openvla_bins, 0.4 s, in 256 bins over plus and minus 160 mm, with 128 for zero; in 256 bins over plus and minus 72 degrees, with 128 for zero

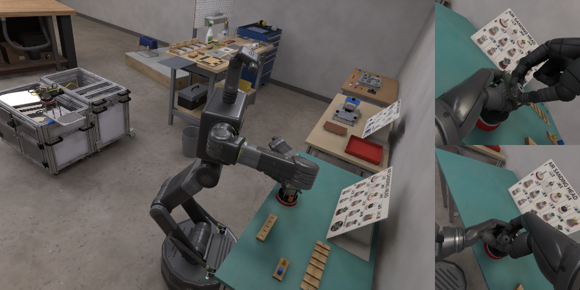R 355 162 1441, -15 81 56, 99 7 16, 12, tips 14 33 124, 24 61 125, 5 60 124, -10 40 58, -21 40 53. L 374 226 1445, 11 65 -75, -98 -5 -19, 51, tips 16 -18 128, 27 -87 127, 3 -81 131, -13 -118 118, -30 -109 99. Base. Camera 1840, 14 -81 -56

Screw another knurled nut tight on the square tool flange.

129 127 129 116 197 176 0 128 123 131 128 131 130 128 131 130 128 128 128 128 129 127 128 128 129 128 128 128 95 128 128 128 128 128 128 128 128 128 128 128 128 128 128 128 128 128 128
